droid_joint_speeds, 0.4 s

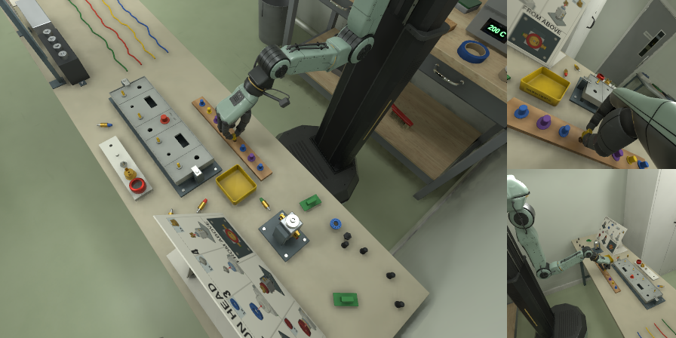R joints -7 -7 115 -4 -69 5, 537 66 52, 5 0 -100, 100 4 5, 0, tips 19 44 148, 22 69 149, 8 53 86, -13 49 76. Torso joints 755. Camera 744 554 799, -24 -41 -88, -90 44 4

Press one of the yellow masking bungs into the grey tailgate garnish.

[0.06, 0.39, -0.04, 0.05, -0.35, -0.08, 1.00, 0.000, 0.000, 0.000, 0.000, 0.000, 0.000, 0.000, 0.001, -0.015, 0.000, 0.003, -0.009, 0.000]
